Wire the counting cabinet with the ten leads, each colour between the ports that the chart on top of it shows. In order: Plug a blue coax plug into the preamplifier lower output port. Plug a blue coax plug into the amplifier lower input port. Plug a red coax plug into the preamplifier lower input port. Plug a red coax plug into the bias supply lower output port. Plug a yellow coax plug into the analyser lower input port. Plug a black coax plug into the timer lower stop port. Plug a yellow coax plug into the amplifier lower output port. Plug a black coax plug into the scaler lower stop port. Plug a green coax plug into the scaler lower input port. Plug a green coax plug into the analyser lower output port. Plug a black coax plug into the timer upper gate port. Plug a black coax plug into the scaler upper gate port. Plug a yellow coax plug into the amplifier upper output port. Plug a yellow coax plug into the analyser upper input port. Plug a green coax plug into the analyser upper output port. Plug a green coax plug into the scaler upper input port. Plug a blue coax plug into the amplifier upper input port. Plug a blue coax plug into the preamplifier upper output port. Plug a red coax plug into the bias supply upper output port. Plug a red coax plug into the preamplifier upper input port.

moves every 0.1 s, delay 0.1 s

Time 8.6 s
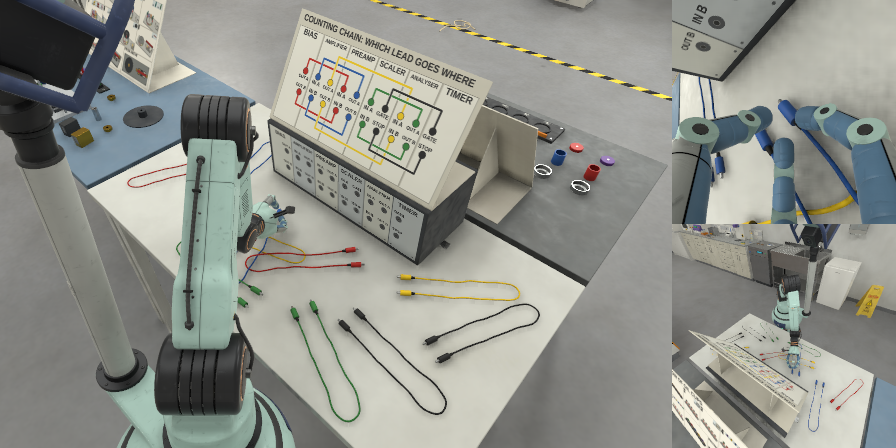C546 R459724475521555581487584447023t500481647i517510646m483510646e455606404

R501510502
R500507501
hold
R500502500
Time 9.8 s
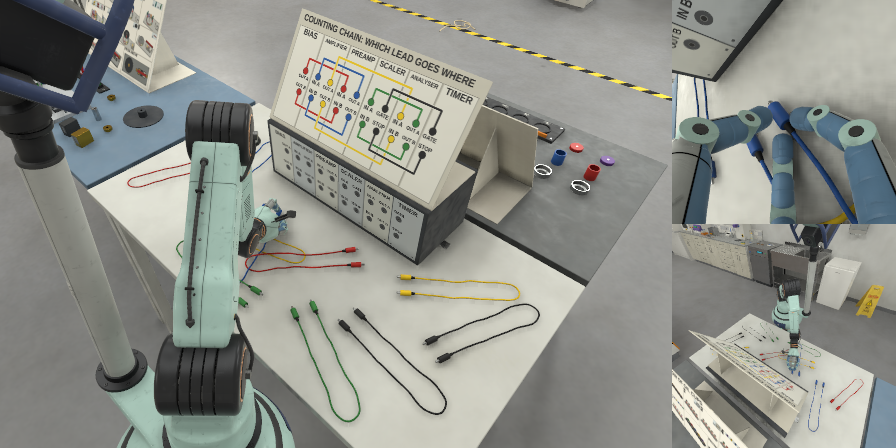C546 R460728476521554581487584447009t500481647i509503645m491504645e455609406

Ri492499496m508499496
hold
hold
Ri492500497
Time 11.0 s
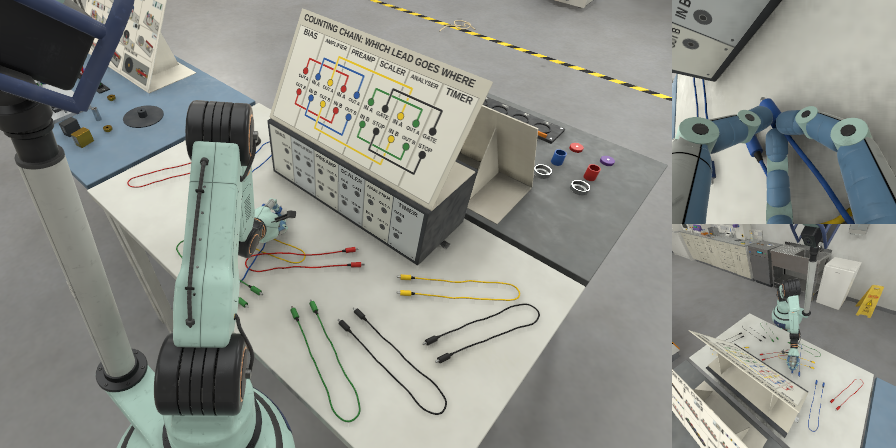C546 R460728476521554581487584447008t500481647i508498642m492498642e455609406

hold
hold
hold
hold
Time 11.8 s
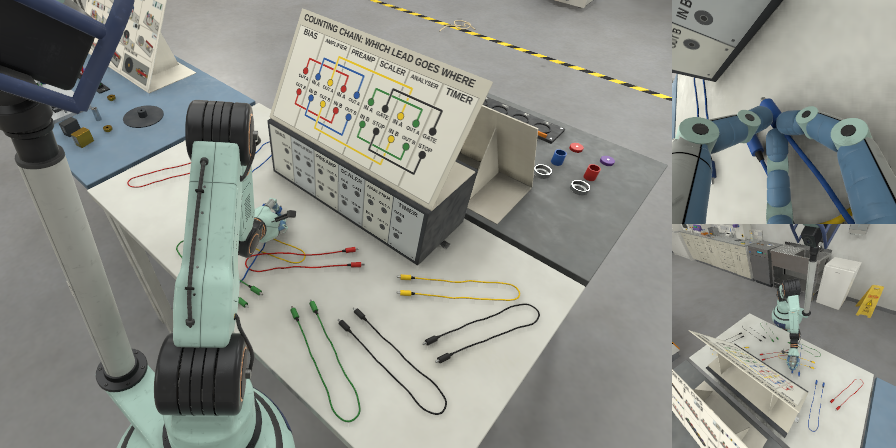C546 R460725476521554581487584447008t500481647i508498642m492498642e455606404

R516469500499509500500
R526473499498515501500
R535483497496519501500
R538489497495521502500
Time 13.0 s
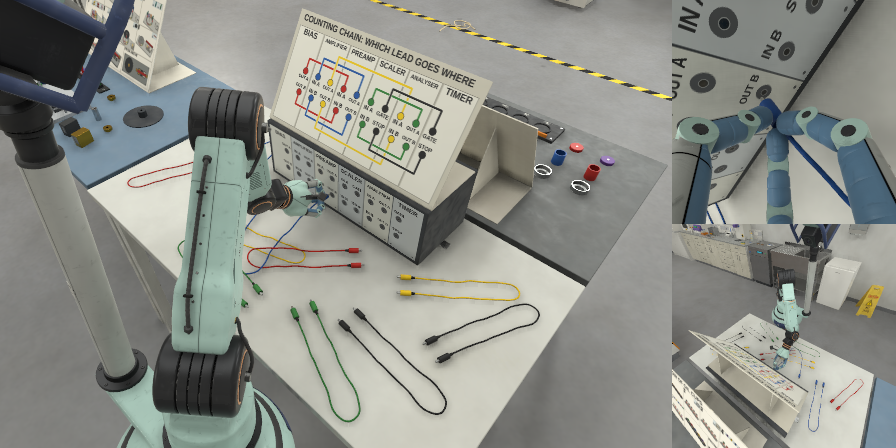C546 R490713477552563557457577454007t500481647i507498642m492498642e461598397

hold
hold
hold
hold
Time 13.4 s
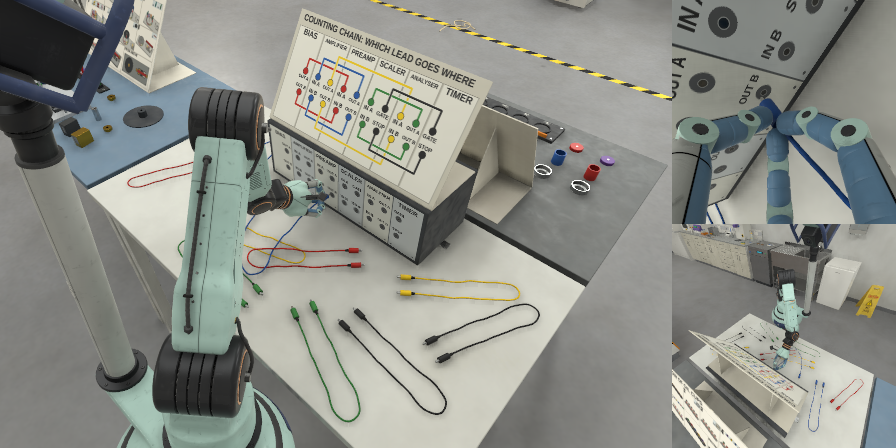C546 R490713477552563557457578454007t500481647i507498642m492498642e461598397

R500501500
R502504500501500498500
R503506500503500497500
R503506502503500498500
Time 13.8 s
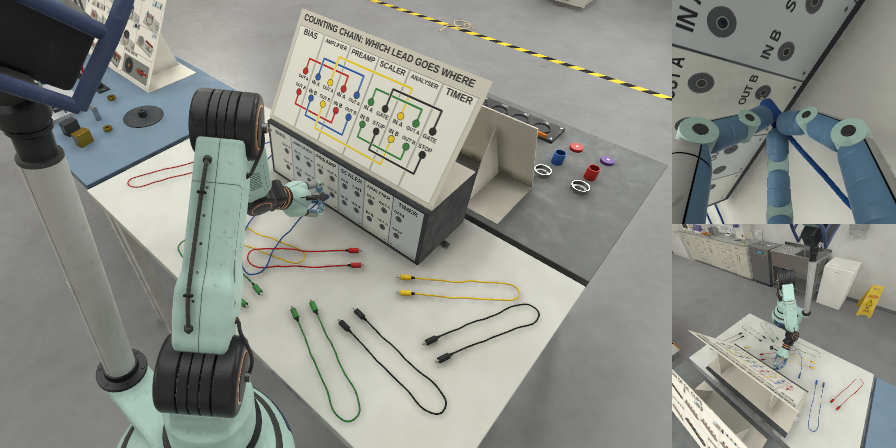C546 R490714477554562558459579454007t500481647i507498642m492498642e461600399

R502503504
R503501504
R503500504
R504500504
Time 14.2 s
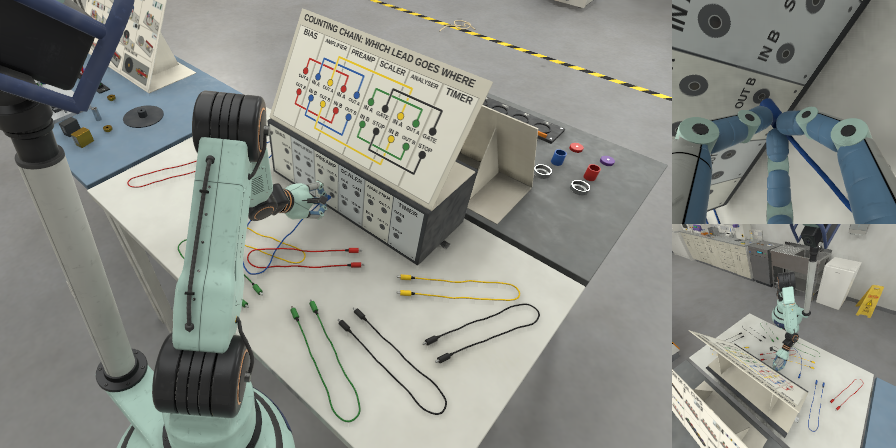C546 R491716478554560559460580456007t500481647i507498642m492498642e462601400

R504499505
R505499506
R507499507
R508499508
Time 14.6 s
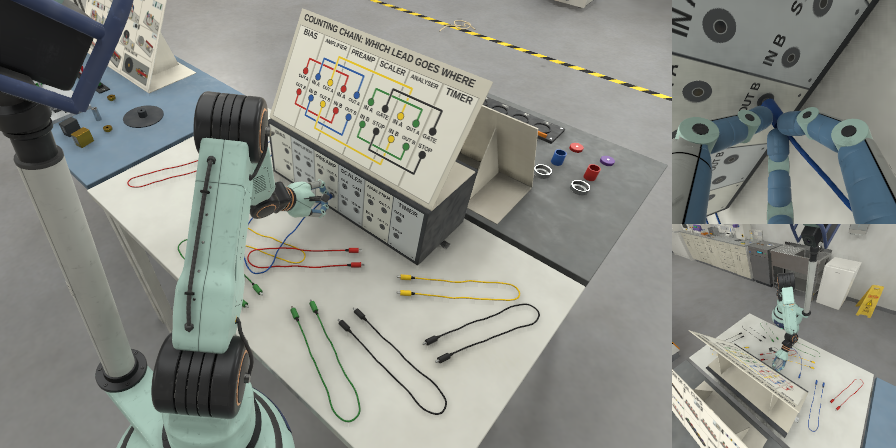C546 R492715480554560559459580456007t500481647i507500642m492500642e462602400

R507500508
Rm515496491
Rm515496491
R502501502
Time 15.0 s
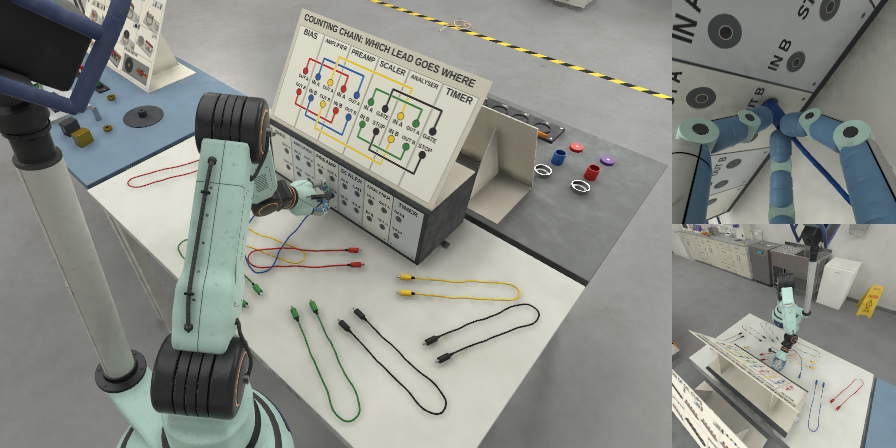C546 R493715481554560559459580456007t500481647i507501642m492501643e463602400

R500501499
R498501498
R497501497
hold
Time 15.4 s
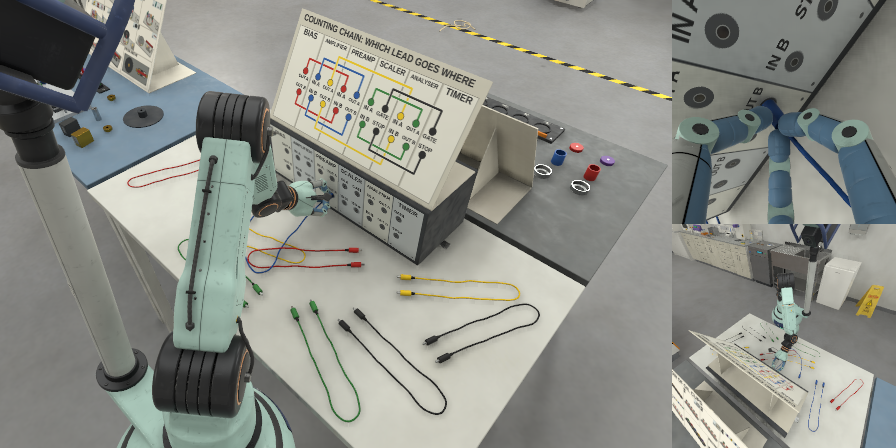C546 R493715480554560559459580456007t500481647i507499642m492500642e462602401

hold
R498500498
hold
Rt500497500i506508503m494508503
Ri518515505m483514505
Rt500497500i520517506m481516506
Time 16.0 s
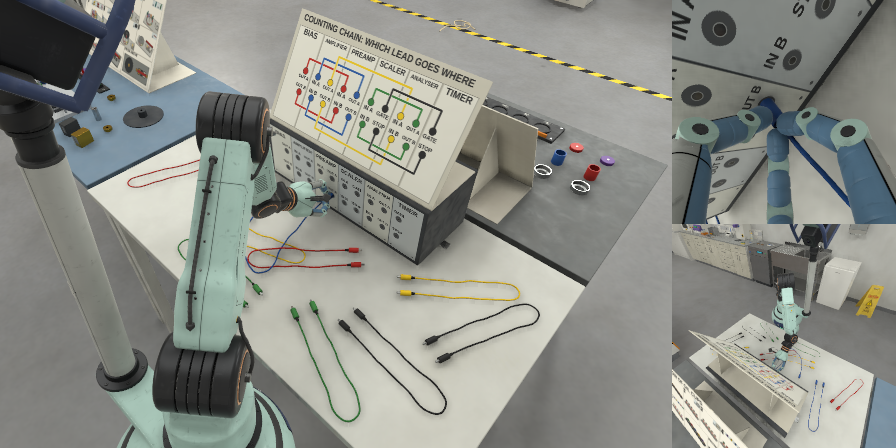C546 R493716480554560559460580456009t500479647i508501643m491501643e462602400

Ri514512504m487512504
R500500500i502503501m498503501
Ri496498499m504499499
R499498499m504497499
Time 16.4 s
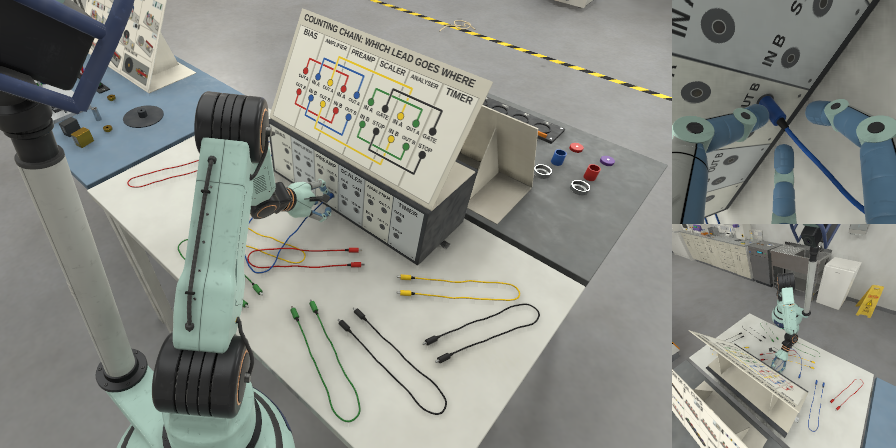C546 R492716479554560559460580456035t500477647i523514648m477514648e462602400

R496491496
R490484493
R474482493501497499500
R457485495501495499500
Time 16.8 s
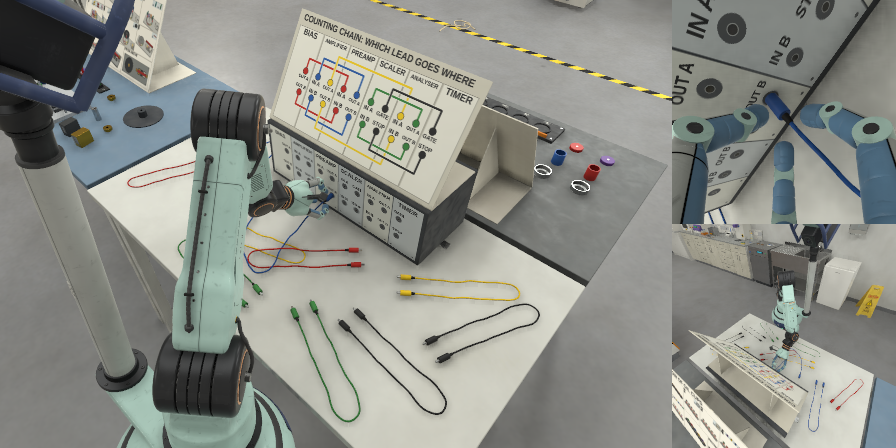C546 R489711477554559560460580456030t500477647i520512647m480512647e459597396

R447495499501493499500
R441506503500492500500
R439512505500491500500
R439513505501491500500
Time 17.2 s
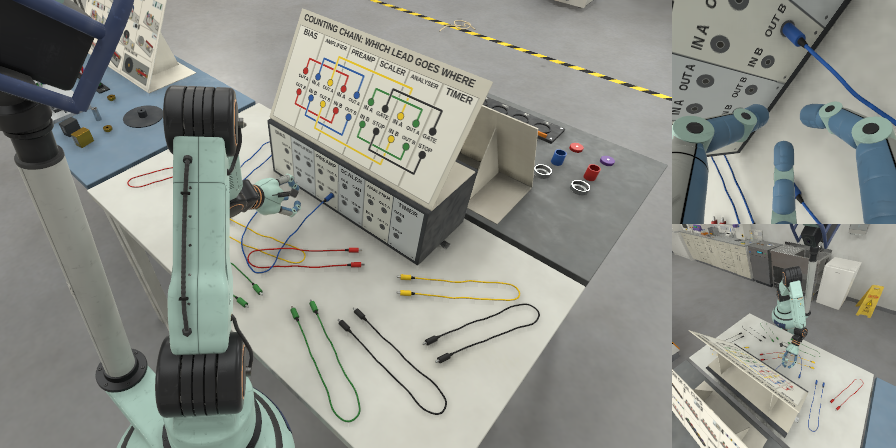C546 R465710478548558566466581453030t500477647i520512647m480512647e447598397

R448515503501492500500
R459517502501493500500
R474517501
R490514501500498500500
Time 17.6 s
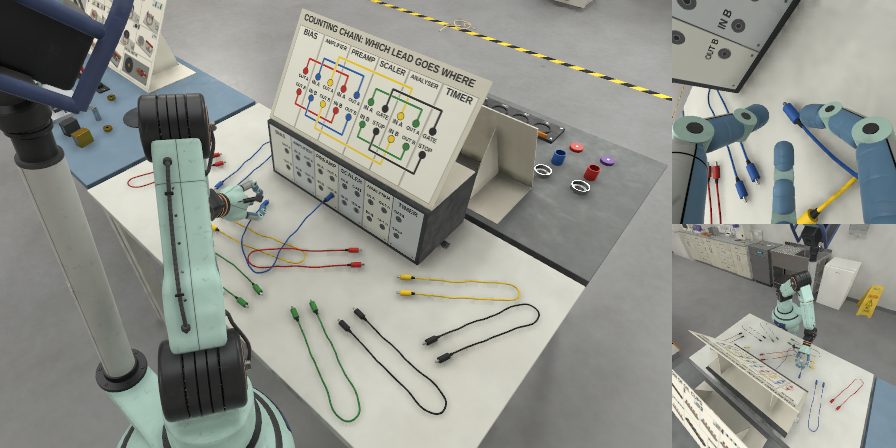C546 R444717479541557571472582451030t500477647i520512647m480512647e437604401

R498509500
hold
hold
R500500500
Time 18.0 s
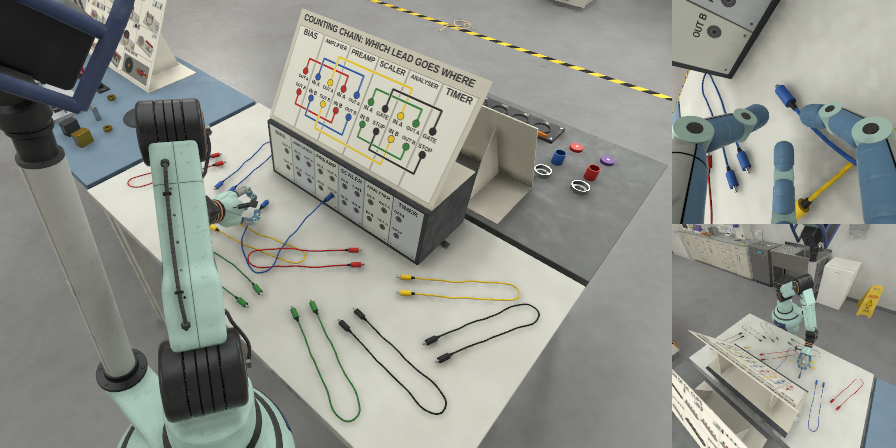C546 R443720479540557572472582450030t500477647i520512647m480512647e437605402

R501501502t500501500i499499500m501499500
R505503509501501500500t500507497i492495496m509495496
R509506515501501499500t500503500i497498500m503498500
R509509515501501499500t500509496i490494495m511494495
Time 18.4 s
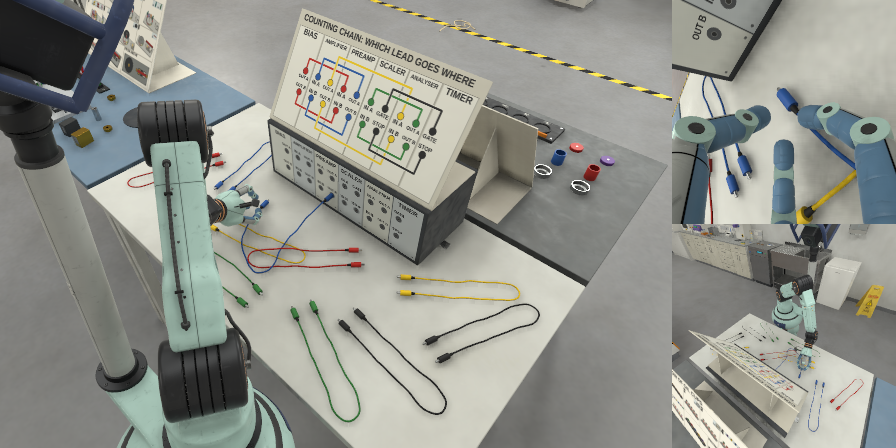C546 R445721483541556572472583451020t500482645i515509645m485509645e438608404

R506511511502501499500t500499501i501501502m498501502
R504512508
R502511505
R501509502
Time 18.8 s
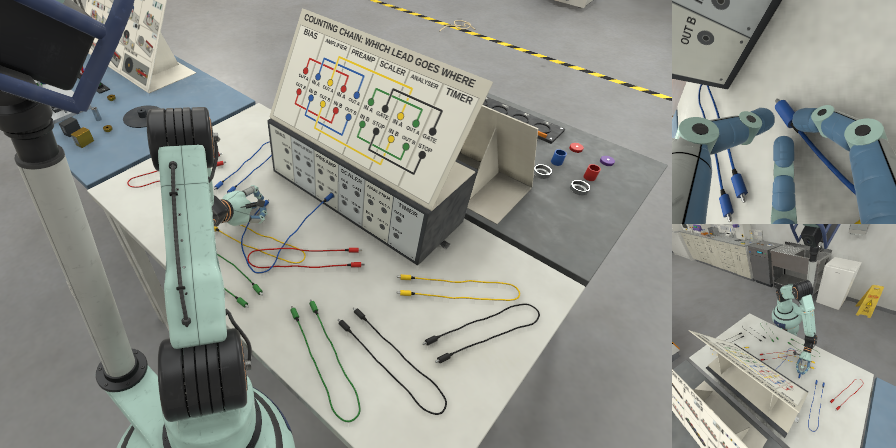C546 R447726486542555572472584453021t500481646i516509646m484509646e438613408

R501507501
Ri501501500
hold
Ri502504501m500504501
hold
Ri490496500m510497501
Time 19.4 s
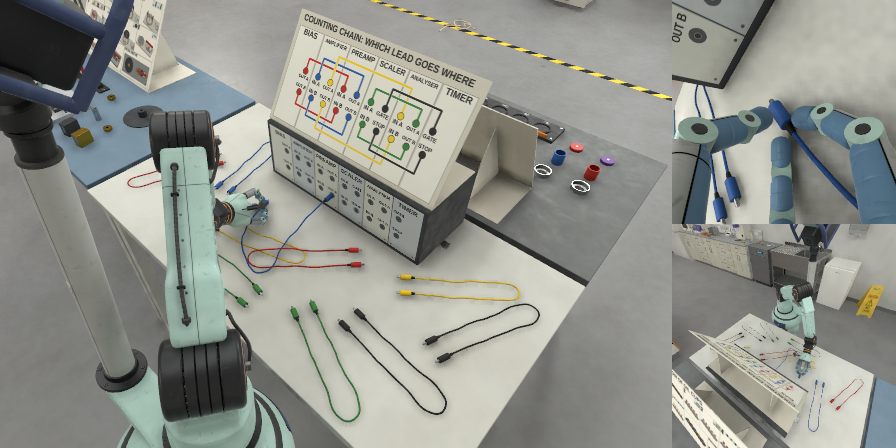C546 R447727487542555572473584453020t500481646i516507646m484507646e438614409

Ri482492491m518492491
Ri483492491
Rm512495491
Ri490499495m511499495
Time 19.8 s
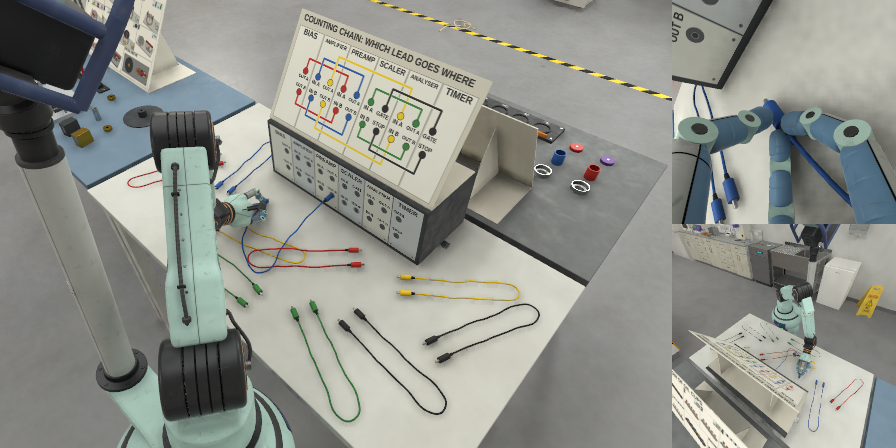C546 R447728487542555572472584453008t500481646i508500643m491500643e438615409

Ri490501496m511501496
hold
hold
Ri490499495m510499495
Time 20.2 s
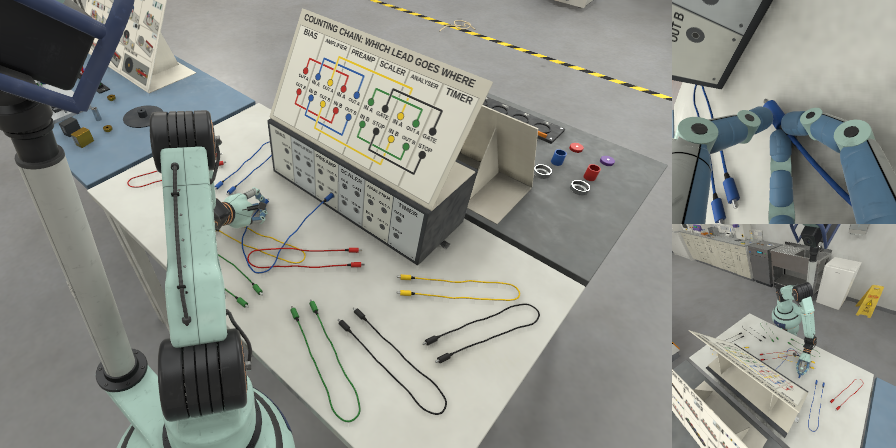C546 R447728487542555572472584453009t500481646i508502643m491502644e438615409

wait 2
Ri484493488m517494488
Ri483493487
Ri483494488
Ri484497490m516497490
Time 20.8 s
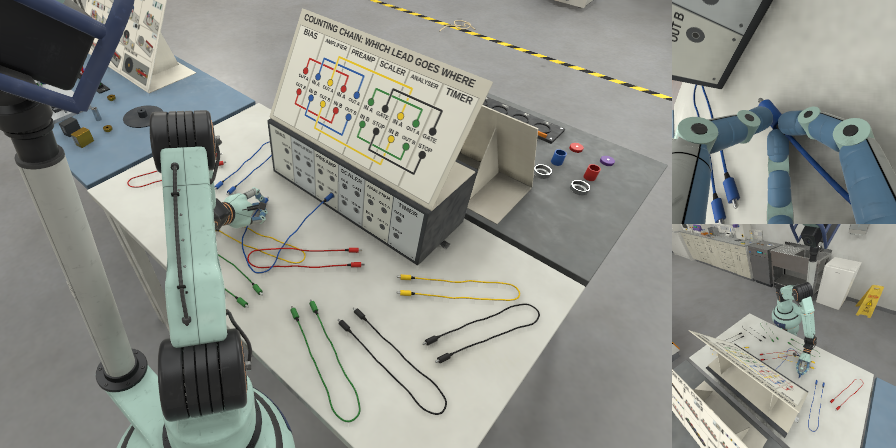C546 R447728487542555572472584453008t500481646i508499641m491499643e438615409

Ri484498491m517498491
hold
hold
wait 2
R500491500
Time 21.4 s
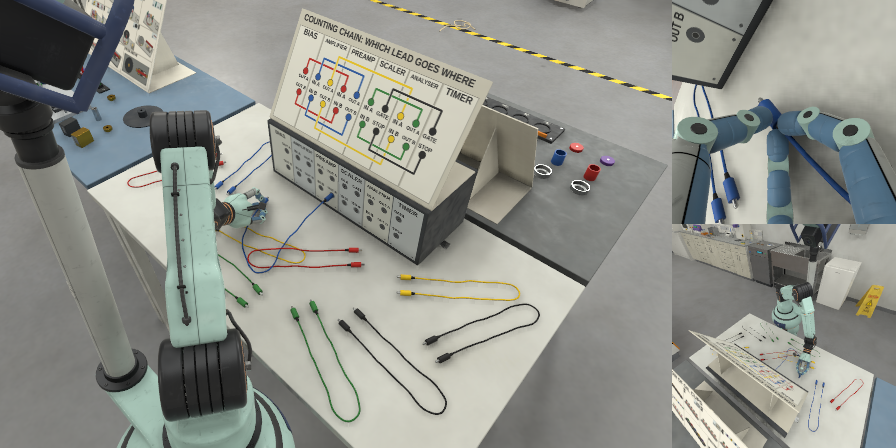C546 R447728487542555572472584453008t500481646i508499642m491499643e438615409

R501481501498501501500
R507471504495503503500
R514467508492506506500
R522473513492510506500
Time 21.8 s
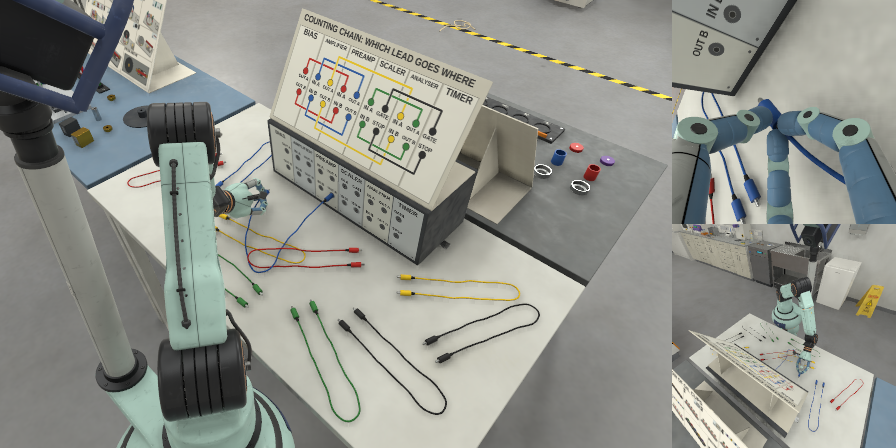C546 R450717488543561567467579449008t500481646i508499641m491499643e442605403

R528482518493512505500
R529491521494511504500
R527496520495509503500
R520502515497506502500
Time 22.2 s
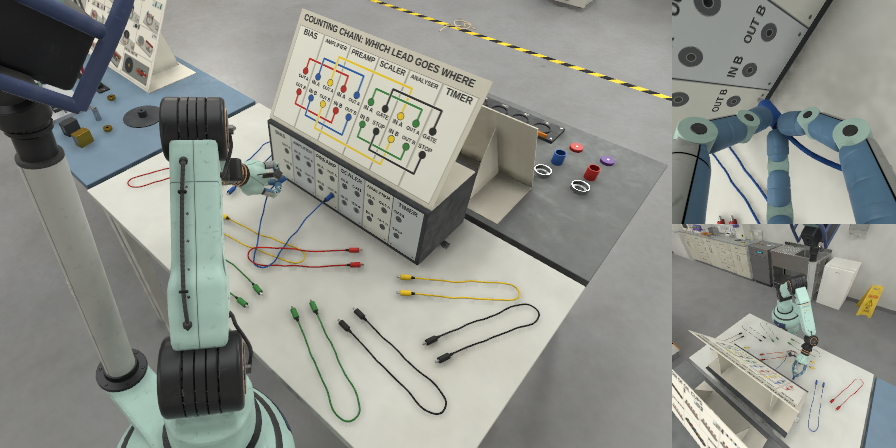C546 R462712496548570553453572448008t500481646i508499641m491499643e447606404

R512505510
R506504506
hold
hold
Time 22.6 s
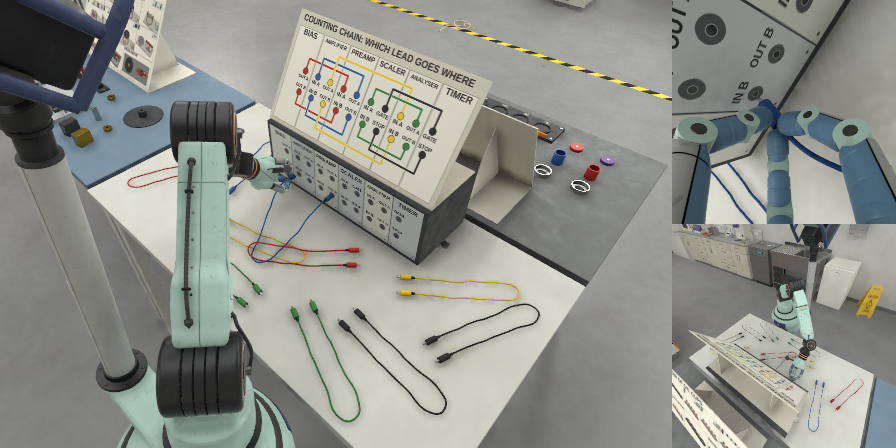C546 R466714499549570552452571449008t500481646i508499641m491499643e449608406

hold
hold
R501503501502499497500
R502505502505499495500
R502505504
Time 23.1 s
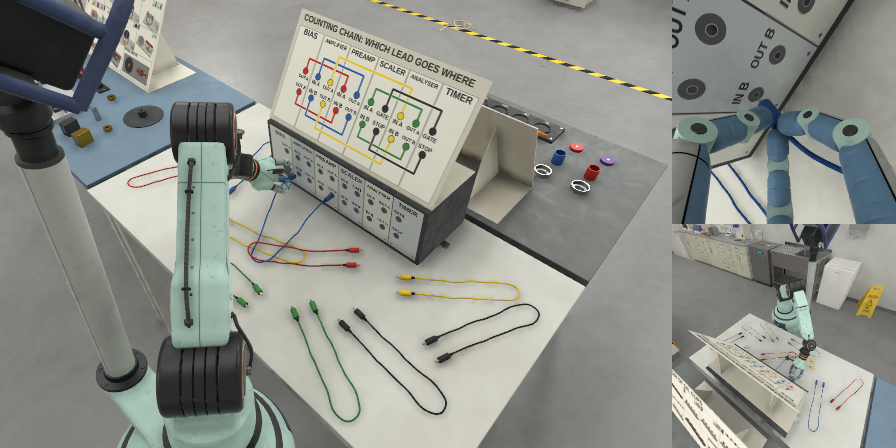C546 R466715500551567555455574451008t500481646i508499641m491499643e448610407

R502502505
R503501504
R503501504
R503500504
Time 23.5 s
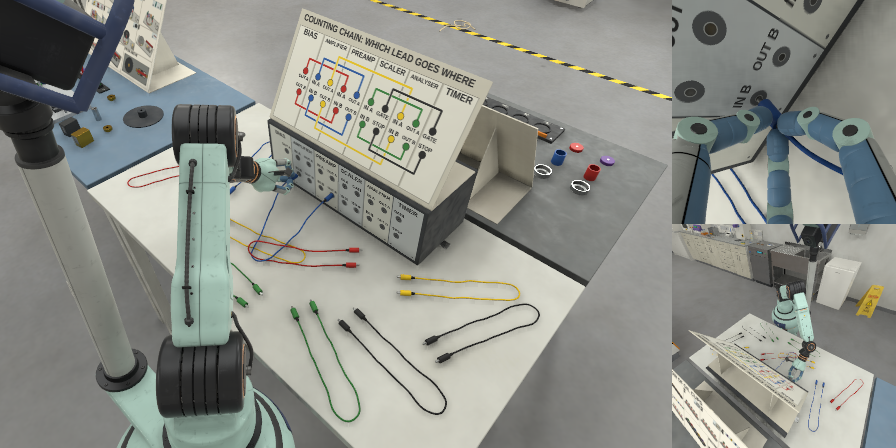C546 R467716502551566555455575451008t500481646i508499641m491499643e448611408

R504499505
R505499506
R507499507
R508499507
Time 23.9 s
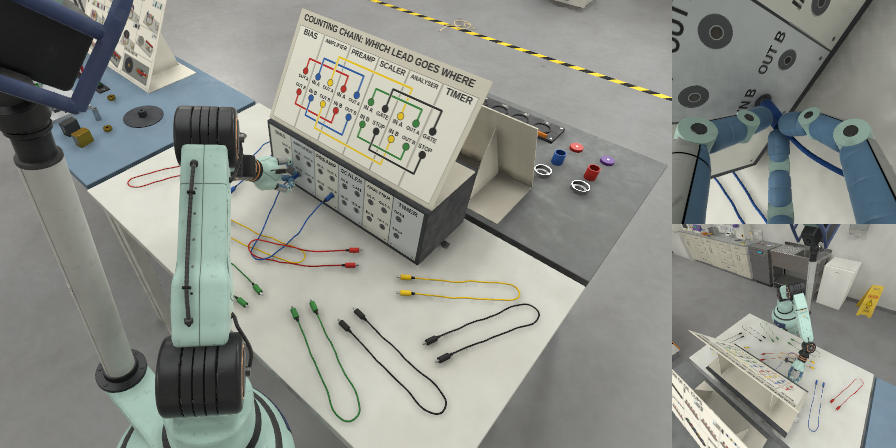C546 R468715503551566555455575451008t500481646i508500642m491501644e449612408

R508499508i484496490m517496490
hold
R504500505i485494490m517494489
R502501502
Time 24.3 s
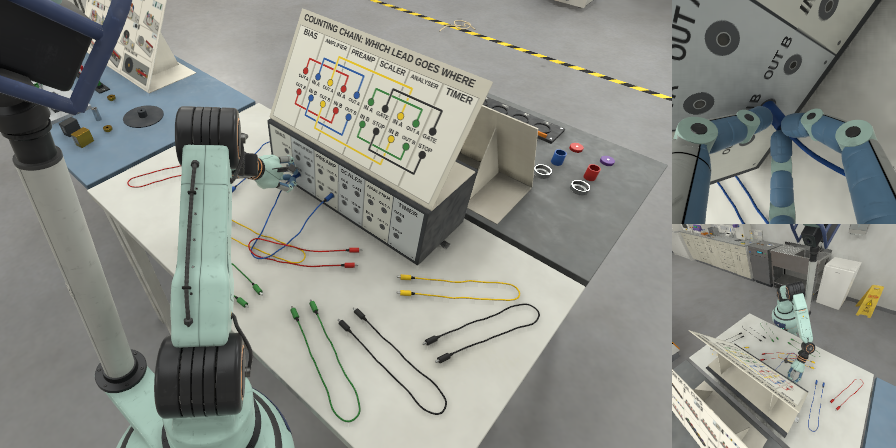C546 R469715504551566555455575451008t500481646i507502642m491503644e449612409

R499501498
R498501497
R497500496i485496491
Ri486498492m517497490
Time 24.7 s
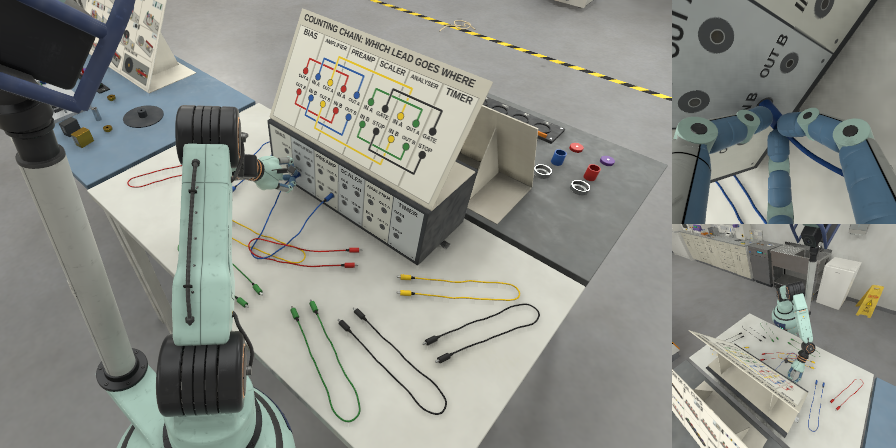C546 R468716503551566555455575452008t500481646i507498641m491499643e449612408

hold
Rm516499491
hold
Rt500497500i506508503m497507501
Rt500496500i518515507m484514504
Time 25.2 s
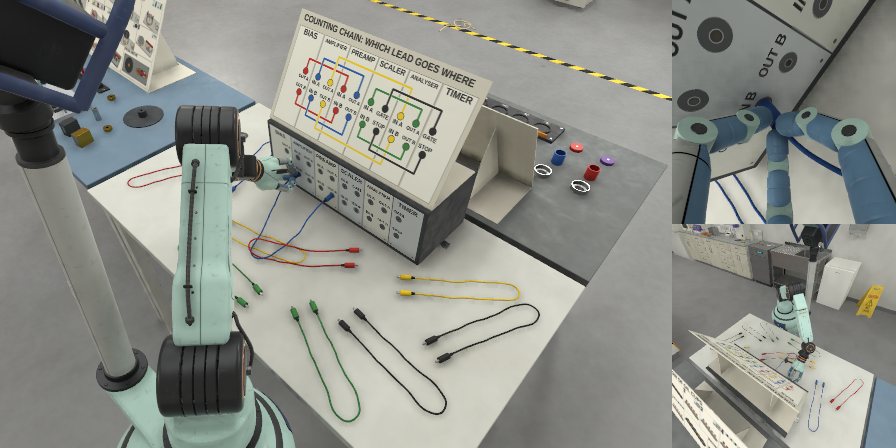C546 R468716503551566555455575452008t500480646i507498641m491499643e449612408

Ri521517507m482516504
Rt500499500i514512504m487512503
R499499500i502503501m498503501
R497491497i496499499m504499500
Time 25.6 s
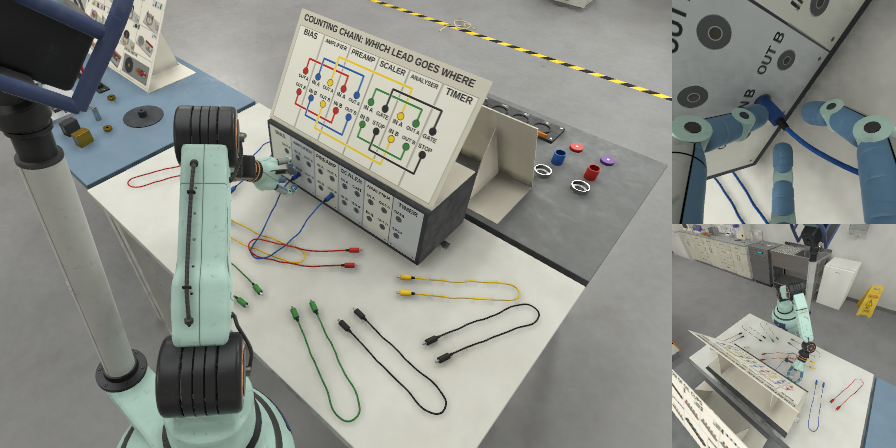C546 R468715502551566555455575451037t500477646i525514647m476514647e449612408

R496483490500501500500m504497500
R502479476501508499500i497498499
R511481462501516498500
R522490453501522498500
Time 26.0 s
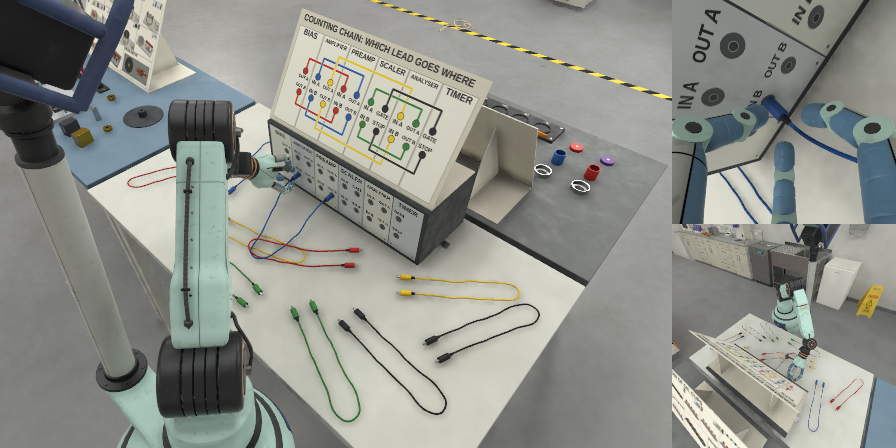C546 R468708495556565552452576456031t500477647i520512647m480512647e448604403

R529500450500525498500
R533505449500526497500
R534508449500526497500
R535511448501527496500
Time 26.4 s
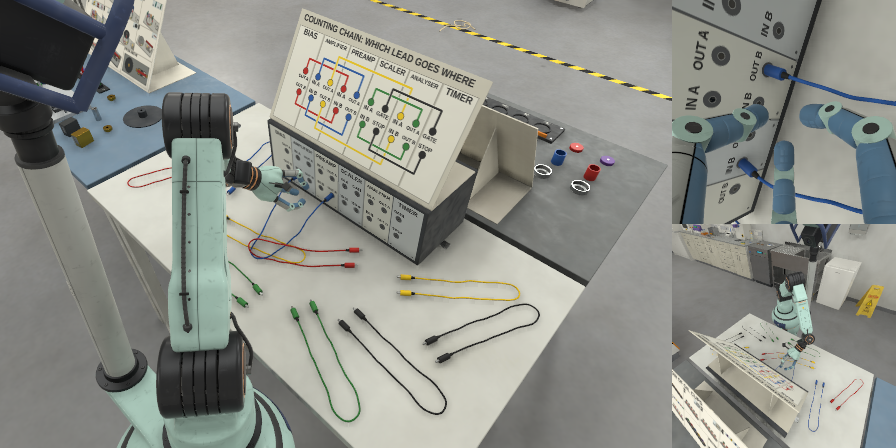C546 R481708473572562530443578476030t500477647i520511646m480512647e450601401

R534514452501525496500
R531518458500522496500
R524520467500518497500
R515519479500512498500
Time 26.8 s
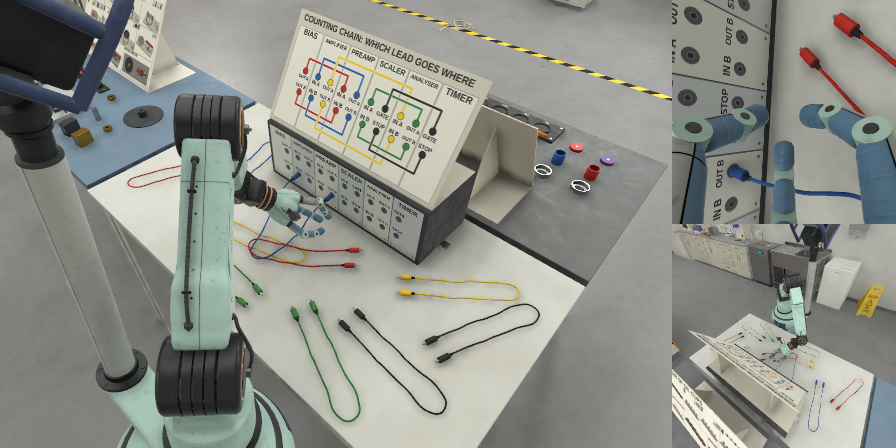C546 R495714453581558504442581497030t500477647i520511646m480512647e454606404

R506515492500505499500
R502510497
hold
hold
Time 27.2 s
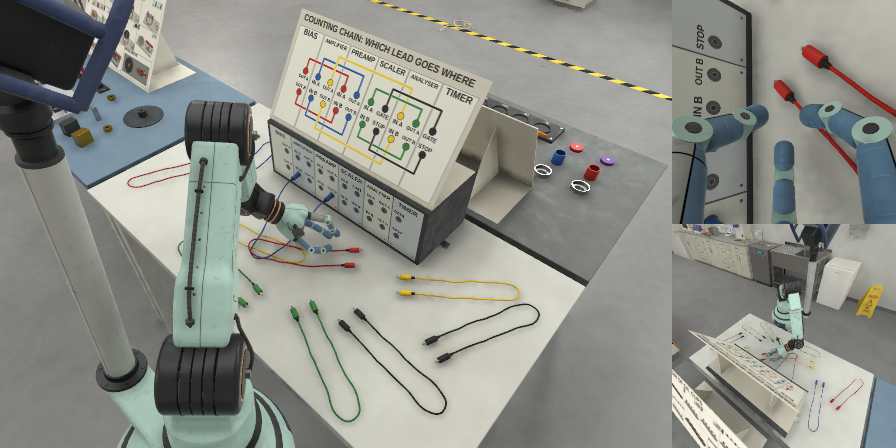C546 R498720449582557498443582501030t500477647i520511646m480512647e455609406

hold
R513503499500499499500t500503499i497498499m504497498
R524507498500498499500t500512495i485491493m516491492
R524510498500498499500t500504499i495497498m506497498
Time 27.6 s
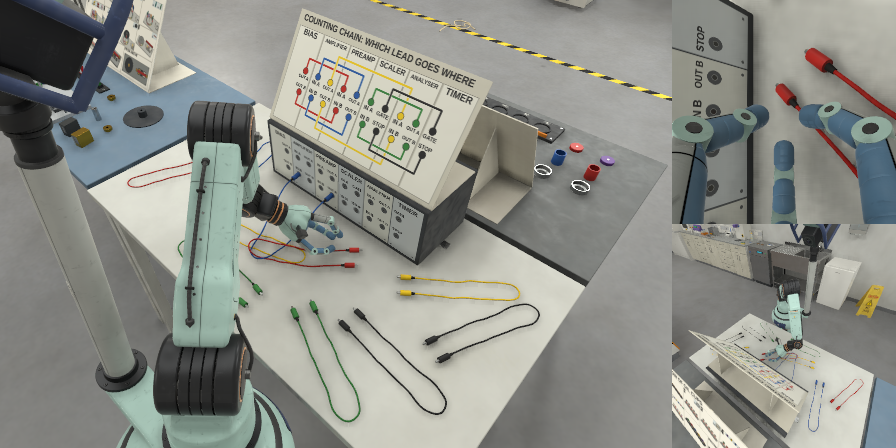C546 R503721448583556499444583501021t500481645i516509645m484509645e458610407

R516511499500498498500t500512495i485491492m515491492
R509512499t500499501i501501501m498501501
R506512499500499499500t500507497i491495496m508495496
R504510500t500492504i509506506m490506506
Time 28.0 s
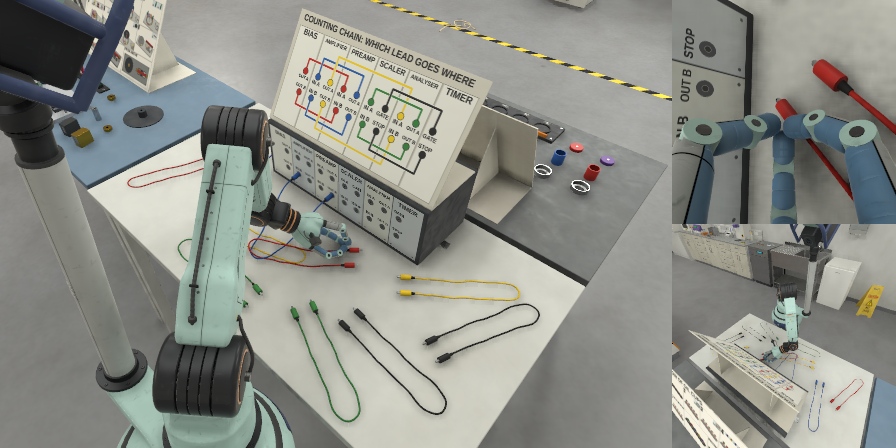C546 R508726448584555501445584499005t500487643i508505642m492504641e461614409

R502507500i509505505
Ri511507506
Rm495504502
Ri505505502m495505502
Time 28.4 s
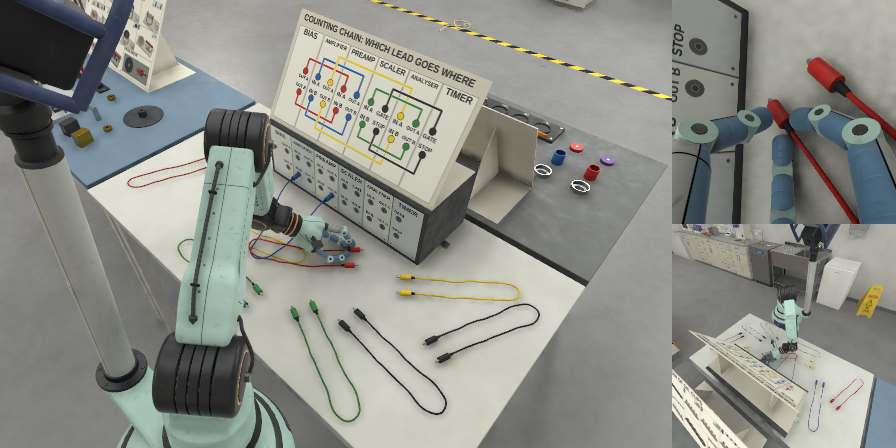C546 R509728448584554501446584499018t500480646i515506646m485507645e461615410

Ri505506502m495505502
Ri490497499m510496499
R500502500i481491489m519491489
hold
Ri487494491m513494491
Ri489499494m510499494
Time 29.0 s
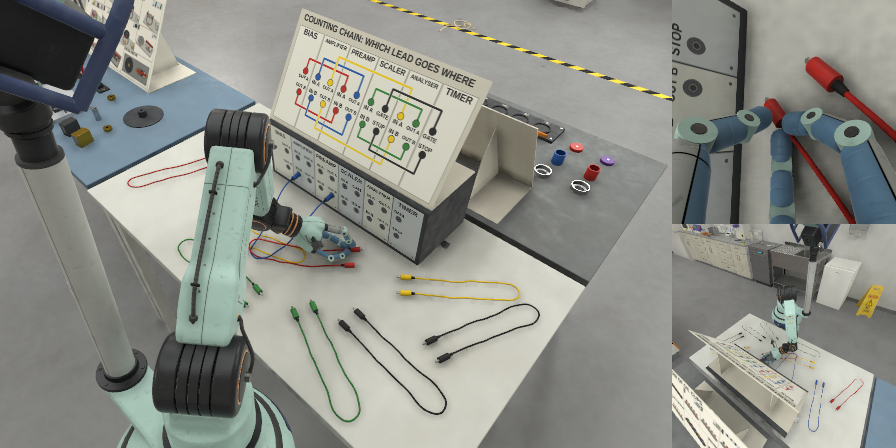C546 R509728448584555501445584499008t500480646i508500642m492500642e461615410

Ri489501495m510501495
hold
hold
hold
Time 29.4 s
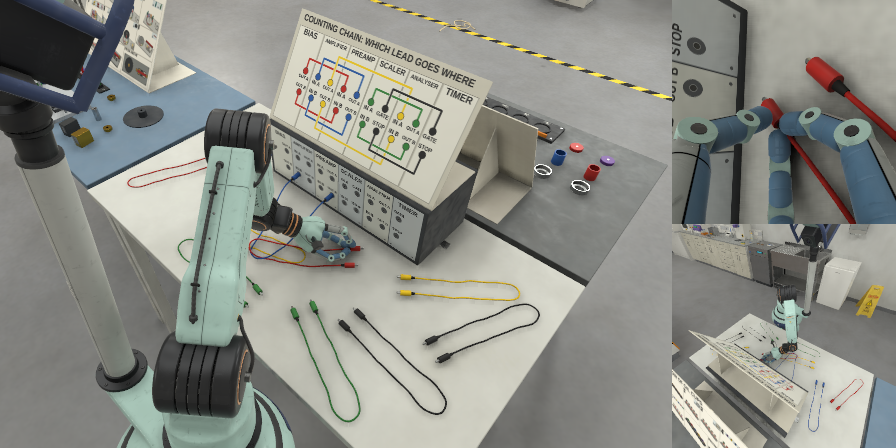C546 R509728448584555501445584499008t500481646i508501642m492501642e461615410

Ri490499495
hold
hold
Ri483494487m518494487
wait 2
Ri483497490m516497490
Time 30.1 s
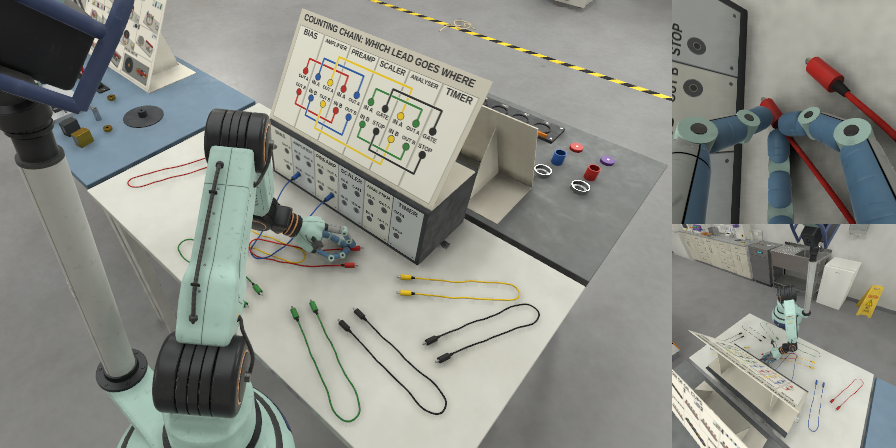C546 R509728448584555501445584499008t500480646i508498640m492498640e461615410

Rm516498490
hold
Ri484498490
hold
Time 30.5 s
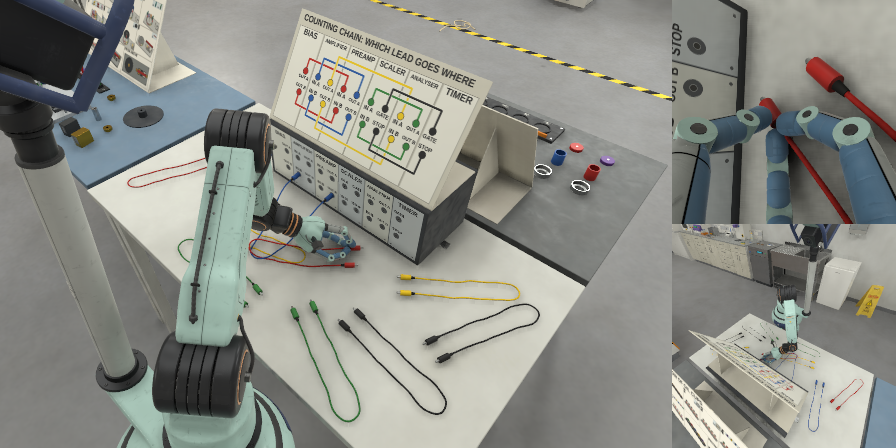C546 R509728448584555501445584499008t500480647i508498640m492498640e461615410

hold
R500491500500500501500
R498481503501498502500
R489475512504493507500
R480474522506487512500
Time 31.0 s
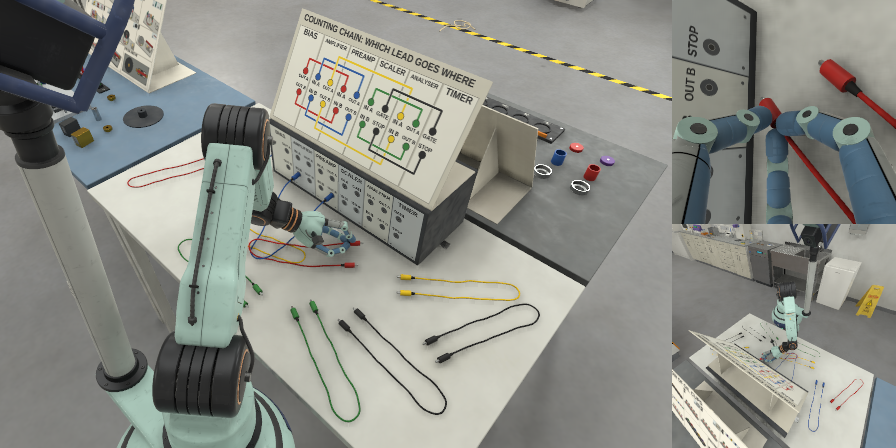C546 R507721450581559507441581499008t500480647i508498640m492498640e461608405

R473474526505481511500
R469477525502476507500
R465479527499474504500
R463482531498473502500
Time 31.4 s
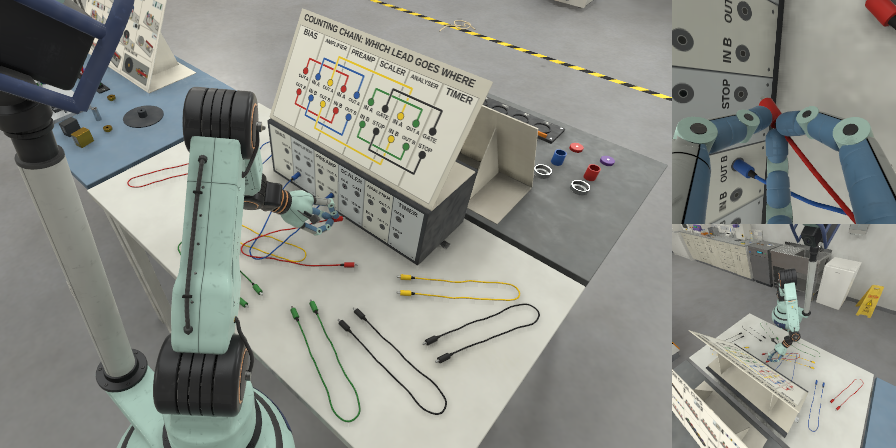C546 R493711463566567533436574480008t500480647i508498640m492498640e458596395

R466490534497473501500
R472499534496473500500
R483508531495475499500
R495514525495481498500
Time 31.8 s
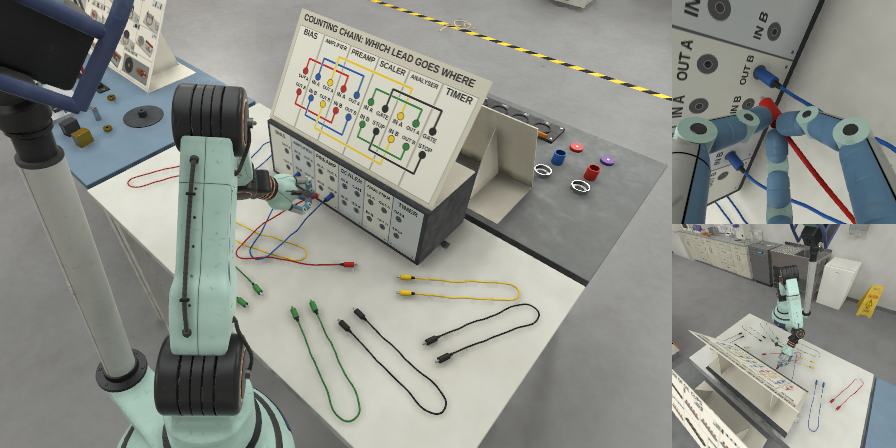C546 R480710477550570552449572453008t500480647i508498640m492498640e457595395

R503514519497488499500
R506511513499494500500
R505505506500498500500
R502501502
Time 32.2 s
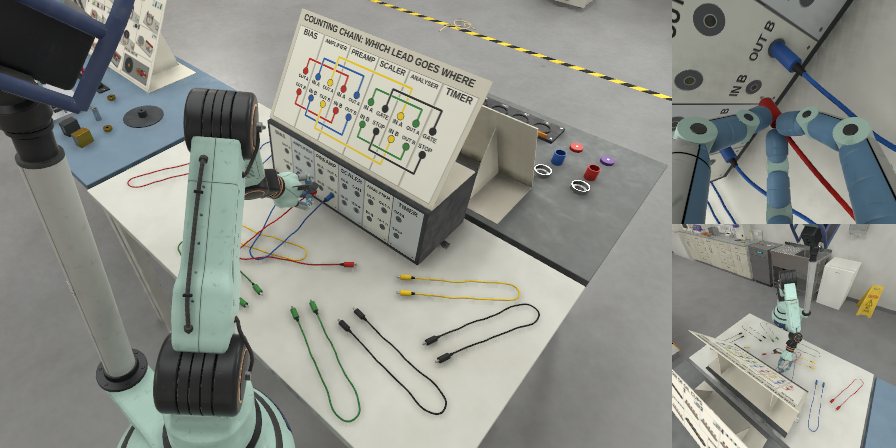C546 R482714483545571555456571445008t500480647i507498640m492498640e459599398

hold
hold
R503503503503500497500
R504505505505500495500
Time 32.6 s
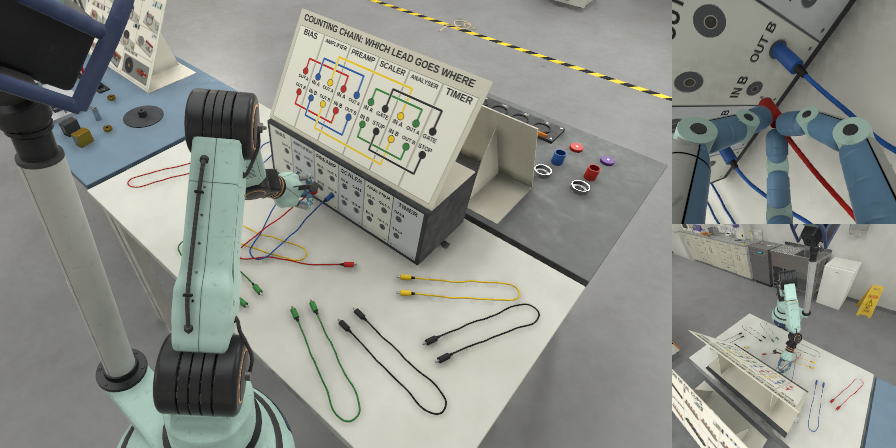C546 R482715484546569556457573446008t500480647i507498640m492498640e459600399

R503505506
R502503505
R502501504
R503501504
